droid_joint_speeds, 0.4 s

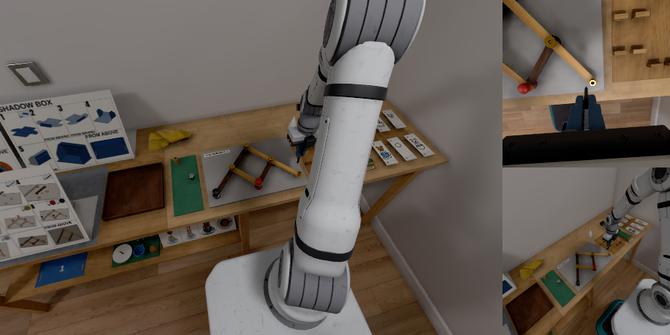R joints 23 28 119 0 33 -24, 480 -176 169, 0 0 -100, 1 -100 0, 6. Torso joints 580. Base. Head -14 53. Camera -5 132 803, 58 -14 -80, -24 -97 0

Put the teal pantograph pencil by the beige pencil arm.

[0.07, 0.13, 0.02, 0.00, -0.14, -0.07, 0.96, 0.000, 0.000, 0.000, 0.000, 0.00, 0.00]
